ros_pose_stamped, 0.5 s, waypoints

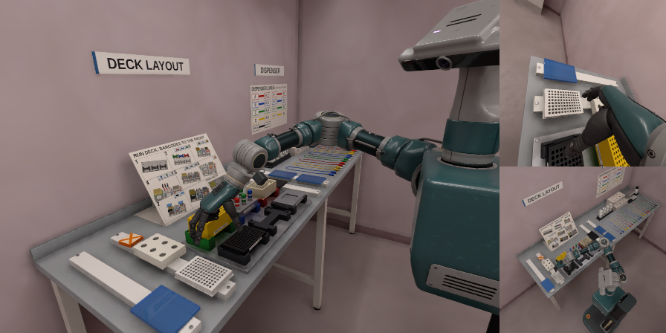R 536 106 116, 0 0 -100, 57 82 0, 96, tips 15 -12 123, 24 106 124, 6 106 125, -10 40 66, -21 40 59. Base. Camera 132 559 489, 52 -80 -30, -84 -54 -4
pose: {position: {x: 0.5355, y: 0.1058, z: 0.1161}, orientation: {x: 0.297, y: 0.955, z: -0.001, w: 0.003}}
gripper: {position: 0.0960}
thumb: {thumb_x: 0.0152, thumb_y: -0.0124, thumb_z: 0.1230}
index: {index_x: 0.0238, index_y: 0.1056, index_z: 0.1240}
middle: {middle_x: 0.0062, middle_y: 0.1062, middle_z: 0.1252}
ring: {ring_x: -0.0101, ring_y: 0.0403, ring_z: 0.0659}
little: {little_x: -0.0212, little_y: 0.0396, little_z: 0.0591}
base: {forward: 0.0000, left: 0.0000, turn_left: 0.000}

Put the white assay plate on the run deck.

pose: {position: {x: 0.5394, y: 0.1683, z: 0.0819}, orientation: {x: 0.001, y: 1.000, z: 0.000, w: -0.001}}
thumb: {thumb_x: 0.0153, thumb_y: -0.0125, thumb_z: 0.1232}
index: {index_x: 0.0238, index_y: 0.1063, index_z: 0.1241}
middle: {middle_x: 0.0061, middle_y: 0.1068, middle_z: 0.1250}
ring: {ring_x: -0.0102, ring_y: 0.0403, ring_z: 0.0655}
little: {little_x: -0.0216, little_y: 0.0396, little_z: 0.0584}
base: {forward: 0.0002, left: 0.0001, turn_left: 0.000}
